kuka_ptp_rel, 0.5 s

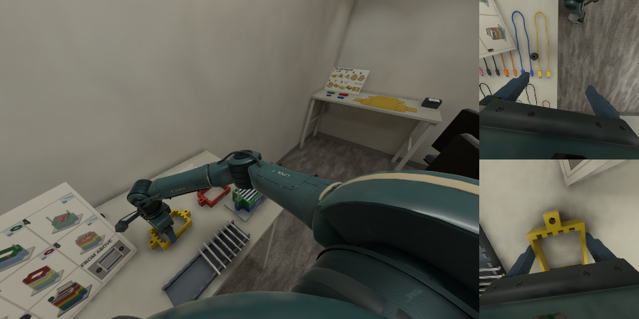R joints 71 8 -94 66 -105 76 -49, 501 -8 26, 0 0 -100, 94 34 0, 91. L joints 91 138 -85 140 -86 94 -88, 131 459 227, 0 0 -100, -100 0 0, 110. Torso joints 440. Base. Head -36 37. Camera 100 -51 581, 64 -47 -61, -59 -81 0

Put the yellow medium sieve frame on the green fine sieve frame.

R: PTP_REL {A1 3.92, A2 1.72, A3 1.83, A4 5.00, A5 2.18, A6 4.27, A7 2.15}
R: GRIP(75.0)
